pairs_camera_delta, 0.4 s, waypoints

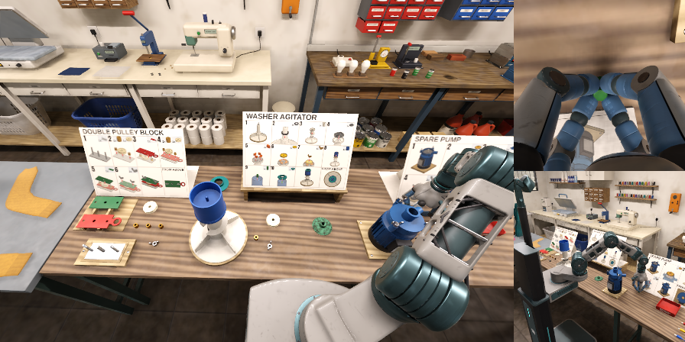R 635 160 831, 0 66 75, -60 -60 53, 11, tips 0 -13 158, 14 0 157, 0 17 157, -16 0 157. Base. Head 3 49. Camera 762, 0 -66 -75

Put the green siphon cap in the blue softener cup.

position x=-2 y=-50 z=-62 rotation rx=+0.3 ry=-0.2 rz=-0.2 grip=-11 thumb thumb_x=+0 thumb_y=+5 thumb_z=-3 index index_x=-7 index_y=+0 index_z=-3 middle middle_x=+0 middle_y=-9 middle_z=-3 ring ring_x=+6 ring_y=+0 ring_z=-4 | base forward=+1 left=+0 turn_left=+0.0 | head pan=+0.1 tilt=+0.0
